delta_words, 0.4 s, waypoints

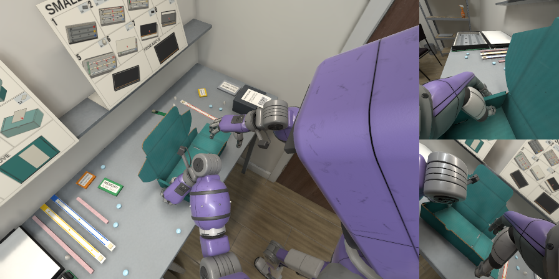R 59 634 424, -12 99 8, -93 -14 35, 84, tips 15 -3 125, 21 96 126, 4 96 125, -12 97 122. L -147 743 286, -39 84 39, 52 -15 84, 5, tips 16 -37 123, 22 -55 124, 4 -57 124, -12 -60 120. Base. Camera 1620, 0 83 56, 100 0 0

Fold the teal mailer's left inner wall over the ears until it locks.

R left 1 down 1 tipaway 0 close 1t500500500i500499500m500500500r500500500 L down 4 away 1 tipnear 8 tipleft 5 close 4t501494499i500503499m500502500r500501500 B500500500
